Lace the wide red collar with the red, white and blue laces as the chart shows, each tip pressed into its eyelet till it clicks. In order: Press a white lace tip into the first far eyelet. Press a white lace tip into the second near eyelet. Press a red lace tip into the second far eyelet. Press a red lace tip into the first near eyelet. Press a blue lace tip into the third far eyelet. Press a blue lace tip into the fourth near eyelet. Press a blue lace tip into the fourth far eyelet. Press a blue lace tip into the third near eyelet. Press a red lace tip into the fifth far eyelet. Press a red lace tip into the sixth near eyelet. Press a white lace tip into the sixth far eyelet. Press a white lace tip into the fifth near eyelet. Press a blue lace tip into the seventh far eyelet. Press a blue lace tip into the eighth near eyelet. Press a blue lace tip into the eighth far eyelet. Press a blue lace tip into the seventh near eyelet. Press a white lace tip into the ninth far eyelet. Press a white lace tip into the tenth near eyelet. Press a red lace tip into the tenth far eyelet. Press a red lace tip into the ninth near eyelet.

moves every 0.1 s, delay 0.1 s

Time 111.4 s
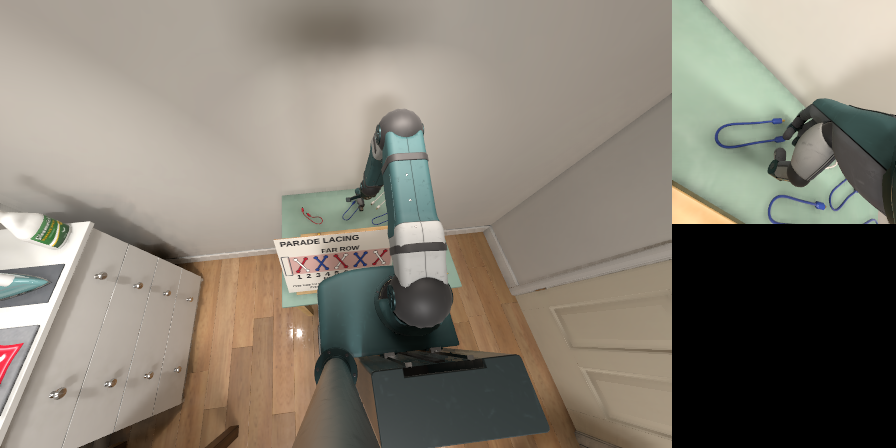C563 R529730390508597478486523596008t518530607i518564608m506544575e534587349 E494563

R512511516521481488500
R510512512515488491500
R508511509509494495500
R504507505504498498500
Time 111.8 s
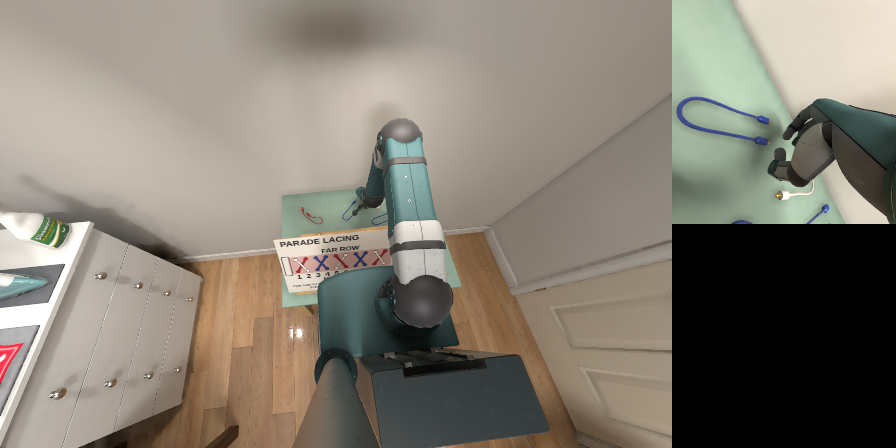C563 R534734398524597508465501593008t518530607i518564608m506544575e536594351 E494563

R501503502
R500501500
hold
R499500499500499499500t499495500i499504500
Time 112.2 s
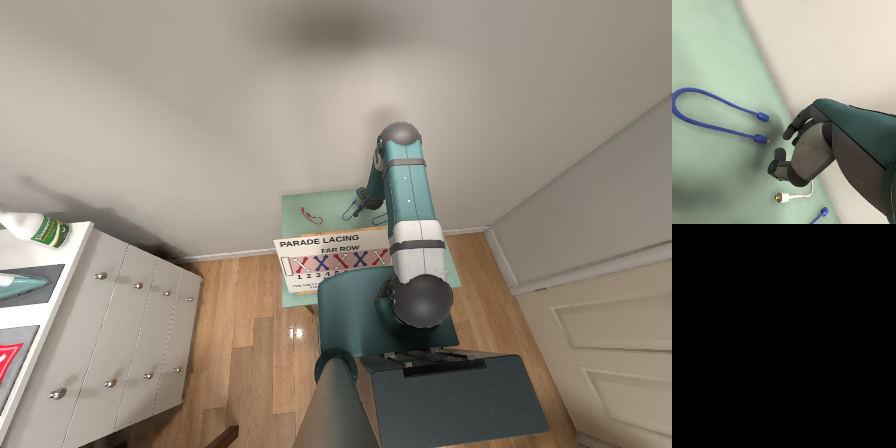C563 R535735399525596510464500593008t518530607i518564608m506544575e536597352 E494563

R495501497502494496500
R491502495503489493500
R490502494504488492500i500501500
R491501495504489493500
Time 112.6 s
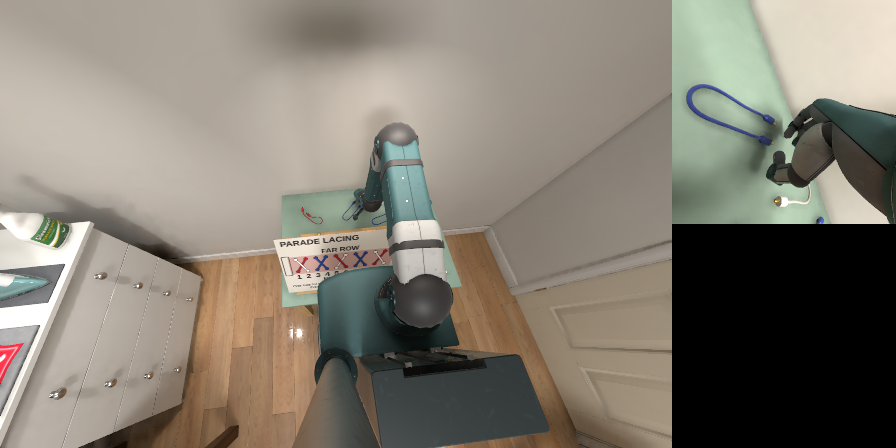C563 R532735398530594515454500589015t517526606i517568608m506544575e535597352 E494563

R494501497502493496500
hold
R500500500500500500500
hold
R500501500t501505500i501495500
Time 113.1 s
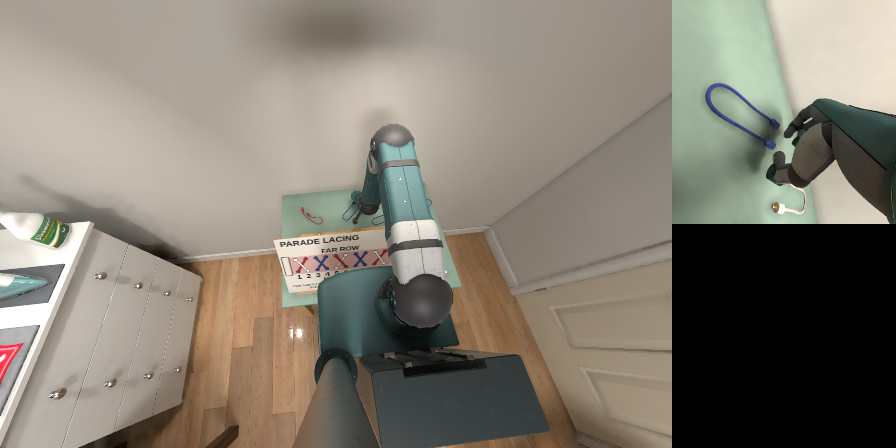C563 R531736397533592520447500585015t517526606i517568608m506544575e533598352 E494563

R500505500
R500509500i501495500
R500513500i500495500
R500514500t500501500i500495500
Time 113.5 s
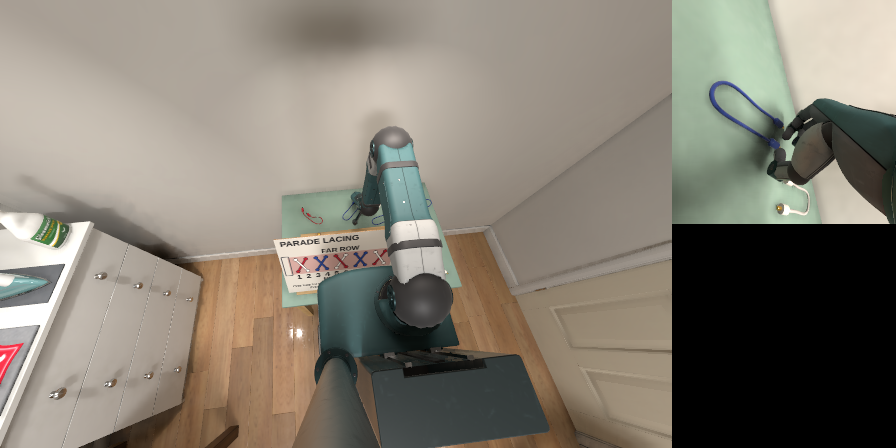C563 R531738397533592520447500585008t518530607i518563608m506544575e533600352 E494563

R500510500t500502500i500495500
R500506500t500503500i501495500
Rt500504500i501495500
Rt500502500i500498500
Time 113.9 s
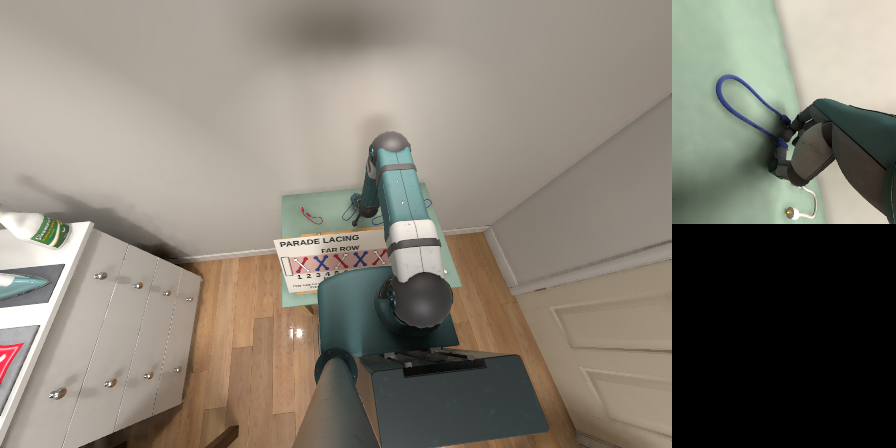C563 R531742398533592521447500585003t518533607i519558608m506544575e533604353 E494563

Rt500501499i500498499m500500499
Rt501503497i501496497m500500497
Rt501506496i501494496
Ri501494497m500500497
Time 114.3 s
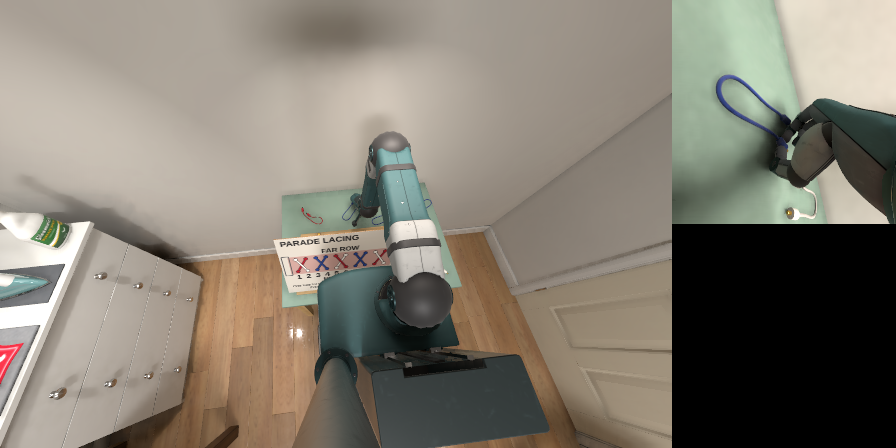C563 R530742397533592521447500585002t518534606i519557607m506544573e532604353 E494563

Rt500505498i501493497m500500497
Rm500500497
Rm500500497
Rm500500497
R501500499
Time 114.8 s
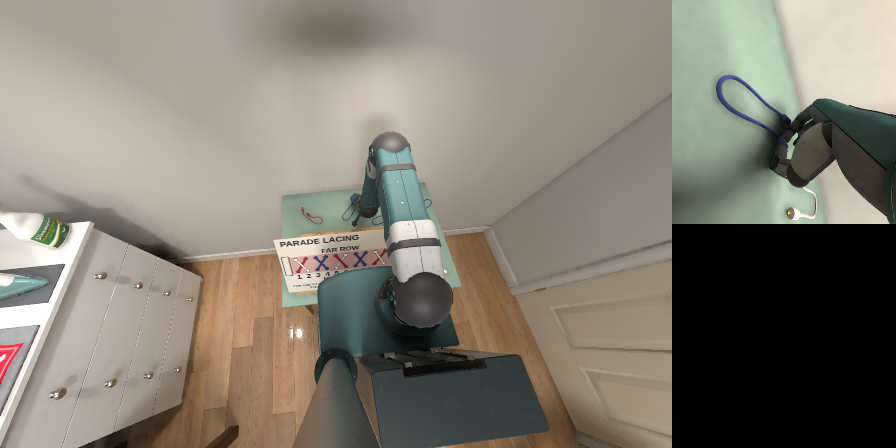C563 R530742397533592521447500585001t518534605i519557607m506544569e532604353 E494563

R501498499m500500497
R501492499
R500486500t499503499i501495498m500500497
R500482500t499501500i501497499m500501498
